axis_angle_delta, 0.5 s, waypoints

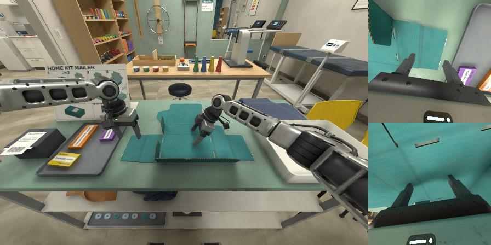R 539 -49 18, -1 46 -89, -100 -2 0, 89. L 476 225 83, 1 -6 -100, 8 99 -6, 70. Base. Head 0 40. Camera 123 0 449, 77 0 -64, 0 -100 0

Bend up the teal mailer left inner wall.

right position: -0.1 -0.1 -1.6; rotation: -0.82 -0.17 -0.54 0.9; gripper: 8.8
left position: 0.8 0.9 -4.8; rotation: -0.09 0.12 0.99 5.1
base: 0.0 0.0 0.0
head: -0.1 0.0
